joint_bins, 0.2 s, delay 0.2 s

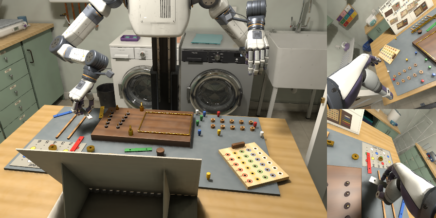R joints 23 46 -47 117 10 -92 83, 483 -264 937, 0 -1 -100, 83 -56 0, 6, tips 17 31 106, 18 60 107, 6 44 65, -10 42 57, -22 41 52. L joints -12 40 36 140 52 -99 12, 368 388 1112, 0 0 -100, -100 0 0, 96, tips 15 12 123, 21 -106 124, 4 -106 125, -13 -107 122, -28 -104 102. Torso joints 840. Base. Camera 1418 181 1490, -87 -11 -48, -12 99 -2

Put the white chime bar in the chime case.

134 122 121 127 130 136 110 6 128 128 128 128 128 128 128 128 128 128 128 128 128 128 128 128 128 128 128 128 128 128 255 128 128 128 128 128 128 128 128 128 128 128 128 128 128 128 128 128 128 128
